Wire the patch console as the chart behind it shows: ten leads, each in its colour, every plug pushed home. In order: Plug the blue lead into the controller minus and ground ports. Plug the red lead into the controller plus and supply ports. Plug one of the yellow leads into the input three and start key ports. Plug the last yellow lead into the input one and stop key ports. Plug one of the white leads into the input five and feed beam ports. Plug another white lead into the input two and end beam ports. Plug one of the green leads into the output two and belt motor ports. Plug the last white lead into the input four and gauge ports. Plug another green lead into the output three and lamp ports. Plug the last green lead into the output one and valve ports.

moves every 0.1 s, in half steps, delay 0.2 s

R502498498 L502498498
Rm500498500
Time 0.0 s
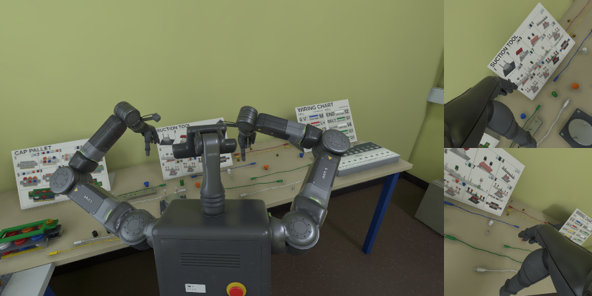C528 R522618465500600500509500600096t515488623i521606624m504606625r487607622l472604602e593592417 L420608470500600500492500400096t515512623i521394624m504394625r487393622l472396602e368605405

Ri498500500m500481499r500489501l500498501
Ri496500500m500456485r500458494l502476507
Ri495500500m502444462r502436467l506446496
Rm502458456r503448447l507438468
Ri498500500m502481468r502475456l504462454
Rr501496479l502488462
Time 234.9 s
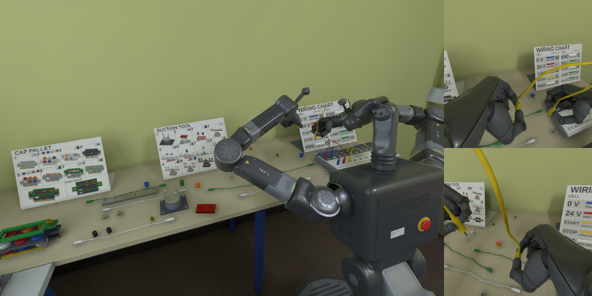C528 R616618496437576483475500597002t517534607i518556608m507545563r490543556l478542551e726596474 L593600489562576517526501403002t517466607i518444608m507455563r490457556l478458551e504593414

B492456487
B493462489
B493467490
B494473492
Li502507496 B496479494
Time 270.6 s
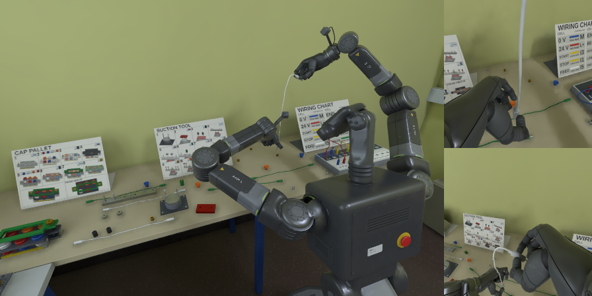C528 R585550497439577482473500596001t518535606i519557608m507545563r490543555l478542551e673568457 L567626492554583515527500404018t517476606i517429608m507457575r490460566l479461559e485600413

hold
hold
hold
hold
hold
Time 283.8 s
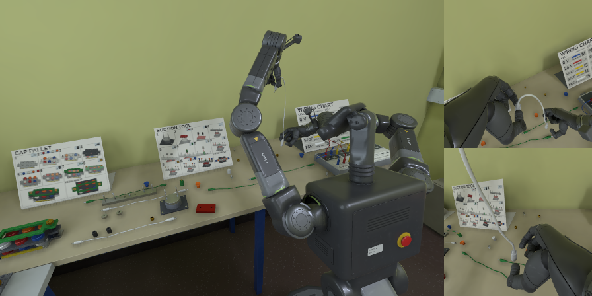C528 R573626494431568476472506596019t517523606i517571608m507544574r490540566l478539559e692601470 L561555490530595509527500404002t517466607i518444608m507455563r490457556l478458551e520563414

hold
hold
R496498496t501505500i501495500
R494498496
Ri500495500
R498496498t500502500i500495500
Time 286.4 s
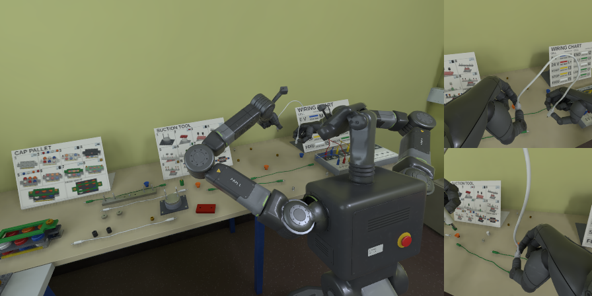C528 R587619485438576482473501596001t518534606i518556608m507544566r490541558l479541553e702597462 L563597477560578518528501404002t518466607i518444608m507455563r490457556l478458551e482590401

Rm500501498r499501499l500501499
hold
Rr500502499
hold
hold
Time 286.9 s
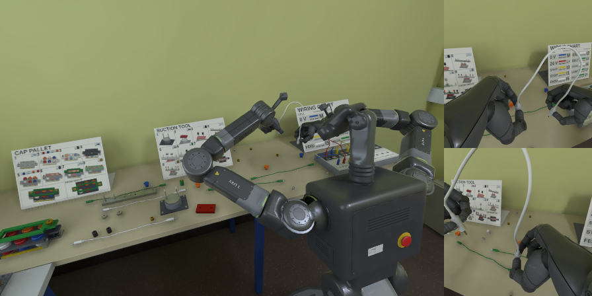C528 R588618483438577482473501596002t518534606i518556608m507545563r490543556l478542551e702596461 L564601476562576518528501404002t518466607i518444608m507455563r490457556l478458551e480593401

Lt499497499i501507496 B500495500
B500487499
B500477497
B500467496
R508498500 B501458495
B501451494
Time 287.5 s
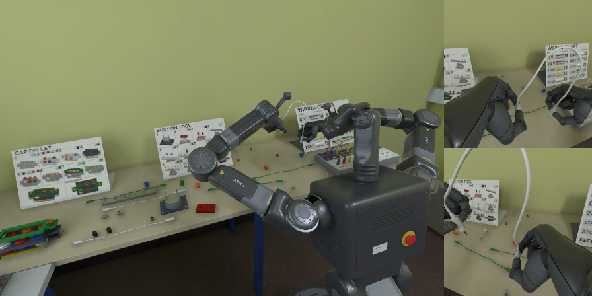C528 R594618485439577482473501596002t518534606i518556608m507545563r490543556l478542551e707596462 L570601478562576518527501404002t517467607i519444608m507455563r490457556l478458551e485593403

B500445493
B500440493
B500435493
B500434493
B500432492
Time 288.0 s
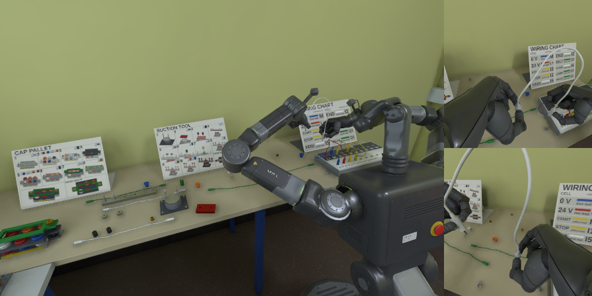C528 R624618493438577484475501597002t518534606i518556608m507545563r490543556l478542551e735596468 L600601487562576517525501403002t517467607i519444608m507455563r490457556l478458551e512593413

B501432492
B501434492
B500438493
B500443493
B500449494
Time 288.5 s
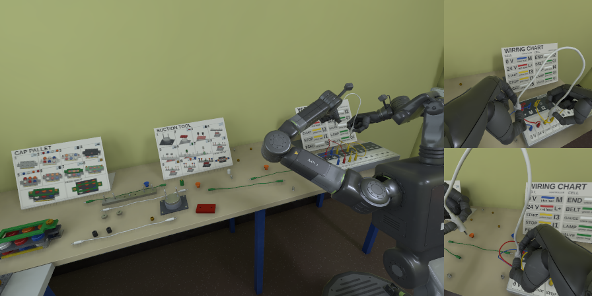C528 R663618503437577485478501598002t518534606i518556608m507545563r490543556l478542551e772596474 L639601498563577515522501403002t517467607i519444608m507455563r490457556l478458551e548593426

B500456495
B500463496
B501472497
B501482498
B500492499
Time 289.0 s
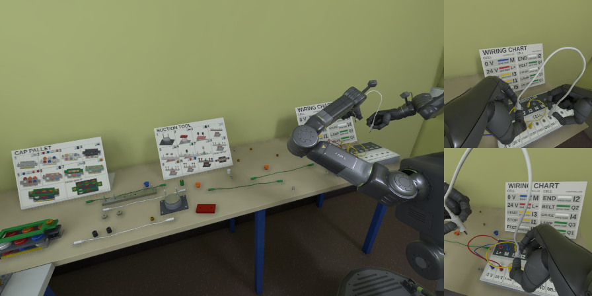C528 R689618508437577487480501598002t518534606i518556608m507545563r490543556l478542551e799596478 L665601504563577514520501402002t517467607i519444608m507455563r490457556l478458551e574593434

hold
hold
hold
hold
hold
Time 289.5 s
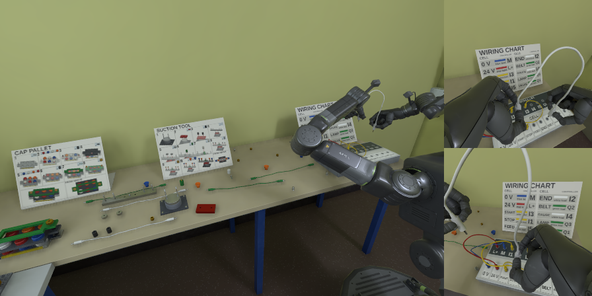C528 R692618509437577487480501598002t518534606i518556608m507545563r490543556l478542551e804596478 L667601504563576514520501402002t517467607i519444608m507455563r490457556l478458551e579593435

hold
hold
R518500506 L514508516500506502500
R538504516500502500500 L532518538502514504500
R560508528 L552530558502520504500
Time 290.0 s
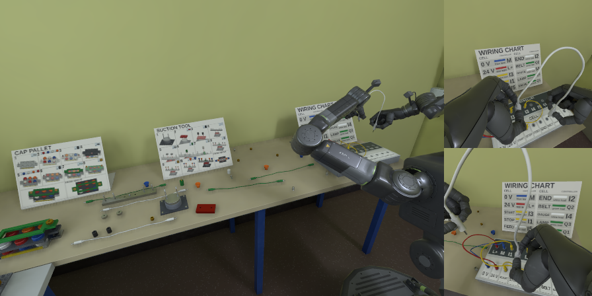C528 R692618509437577487480501598002t518534606i518556608m507545563r490543556l478542551e804596478 L668601505563577513520501402002t517467607i519444608m507455563r490457556l478458551e579593435

R570508534500502500500 L562534570502524504500
R574508533 L565536574502526506500
R574508533502504500500 L565536574502526506500e561514572
R572508533 L563536572504526506500
R572508531500504500500 L563536574504526504500
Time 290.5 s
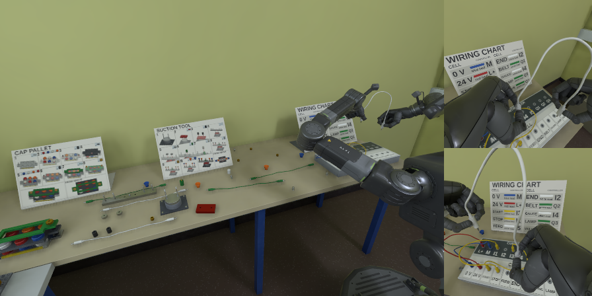C528 R709621517437577488482501598002t518534606i518556608m507545563r490543556l478542551e814604472 L682610521561579501499502400002t517467607i519444608m507455563r490457556l478458551e589597451

R572508533 L561538574504524504500
R570508534500502498500e524520470 L558542570504524504500
R572508533500504498500e522514470 L552554562502522504500
R570508534 L542564550502516504500
R570508534502504500500 L528572532504510502500
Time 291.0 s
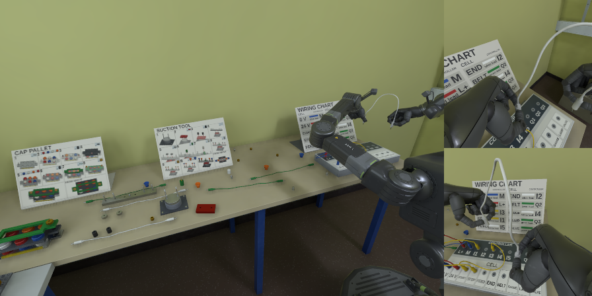C528 R729623526437577490485501599002t518534606i518556608m507545563r490543556l478542551e823611462 L699621540556582489476503403002t517467607i519444608m507455563r490457556l478458551e608604468

R570510534 L514578518502506502500
R570514532 L504580508e504542508
R566522530500502500500 L500580502e496538502
R554540526500504500500 L498578498e492540500
R538558518 L498572498e496540500
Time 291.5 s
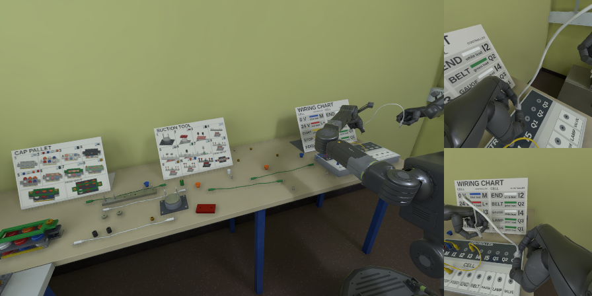C528 R748627535436577492487500599002t518534606i518556608m507545563r490543556l478542551e827616456 L705642547553584485468503405002t517467607i519444608m507455563r490457556l478458551e617615474

R520572508 L498560496e498534500
R506574502 L498542498e500524500
R500566498 L498530498e502518500
R500552496 L500524498e502514500
R498526496 Lt501495497i501506497
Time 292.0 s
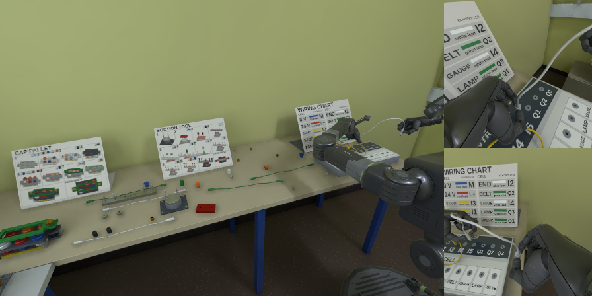C528 R755645539436577492489500599002t518534606i518556608m507545563r490543556l478542551e829620452 L704658547553584486469504405002t517467607i519444608m507455563r490457556l478458551e615624474

L500502496
hold
R498496498
L498498498
hold
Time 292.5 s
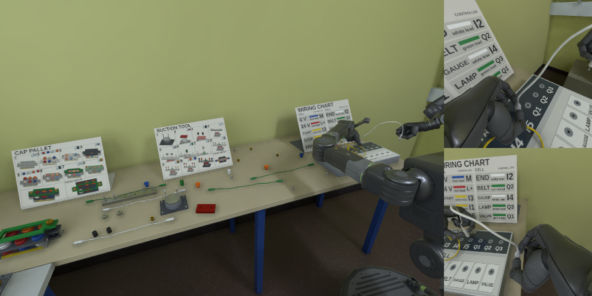C528 R755650539436577493489500599002t518534606i518556608m507545563r490543556l478542551e830621451 L705661547553584486469504405002t518467607i518444608m507455563r490457556l478458551e615626474

L498498498
hold
L496496498
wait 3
L500504496502500498500t500493496i501508496
L500508496
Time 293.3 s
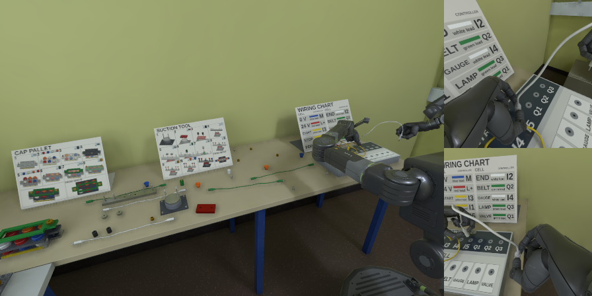C528 R755650539436577493489500599002t518534606i518556608m507545563r490543556l478542551e830621451 L704661547553584486469504405002t518467607i518444608m507455563r490457556l478458551e615626474

L498510496
L498506496t501492496i502509495
L500504496
L500502498
L498504498
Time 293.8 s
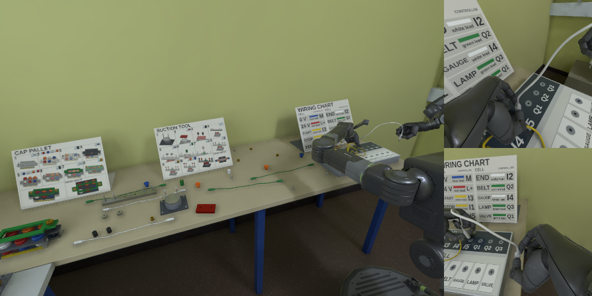C528 R755650539436577493489500599002t518534606i518556608m507545563r490543556l478542551e830621451 L704663547554583486469504405002t518466607i519444608m507455563r490457556l478458551e615627474

L498504498
hold
hold
hold
hold
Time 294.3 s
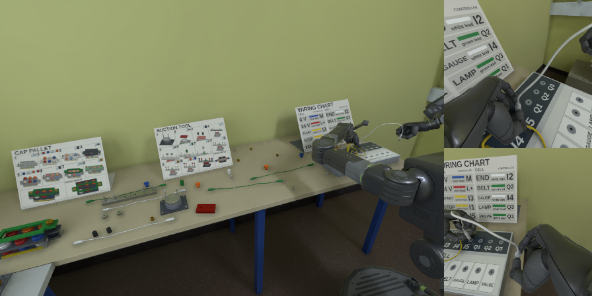C528 R755650539436577493489500599002t518534606i518556608m507545563r490543556l478542551e830621451 L704664547554583486469504405002t518467607i519444609m507455563r490457556l478458551e615628474

L500500498t501490495i502511494
Lt501489494
L500502498i500511493
L500504498
hold
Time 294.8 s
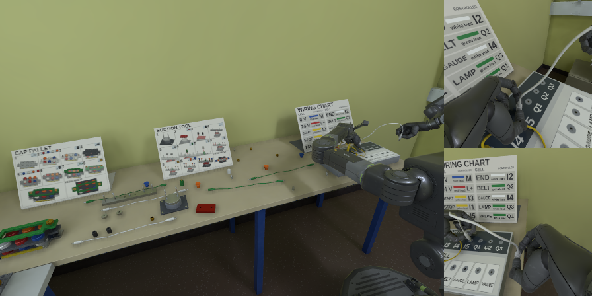C528 R755650539436577493489500599002t518534606i518556608m507545563r490543556l478542551e830621451 L704664546553583486469504405001t518466606i525446609m507455563r490457556l478458551e615628474

Rt500503499i501494496 L500506500i494509494
hold
L502508500
L502508500
L500510500
